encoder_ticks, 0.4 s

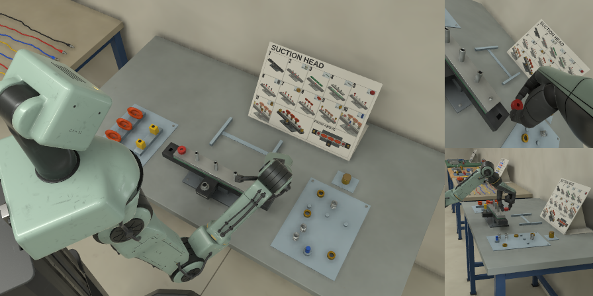R joints -3 8 121 26 -100 -36, 531 127 141, 1 -1 -100, 64 77 0, 13, tips 19 33 148, 21 76 150, 8 54 76, -14 51 67. Torso joints 730. Base. Camera 104 -464 1326, 24 54 -81, 89 -45 -4
2010,2141,3420,2342,912,1637,13,19,33,148,21,76,150,8,54,76,-14,51,67,730,0,0,2048

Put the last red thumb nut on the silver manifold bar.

1968,2111,3450,2384,879,1593,0,20,48,145,23,62,145,8,54,76,-13,50,68,730,0,0,2048
